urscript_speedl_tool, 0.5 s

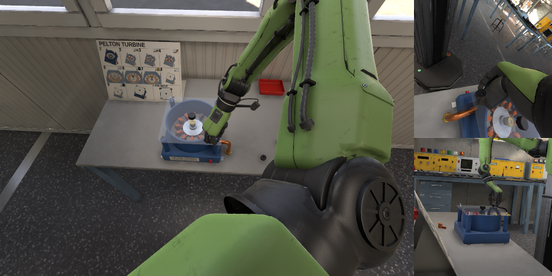R 36 568 363, 5 99 10, -70 10 -70, 17, tips 15 29 124, 24 62 126, 6 61 126, -11 44 56. Base. Head -37 57. Camera 743, 0 84 54, 100 0 0

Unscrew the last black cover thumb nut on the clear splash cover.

speedl(in_tool([0.000, 0.000, -0.001, -0.01, 0.00, -0.02]), a=5)
rq_move(199)
set_thumb([0.001, -0.044, 0.012])
set_index([0.005, 0.026, 0.006])
set_middle([0.000, 0.026, 0.008])
set_ring([0.000, 0.000, 0.000])
set_base([0.000, 0.000, 0.000])
set_head([0.00, 0.00])
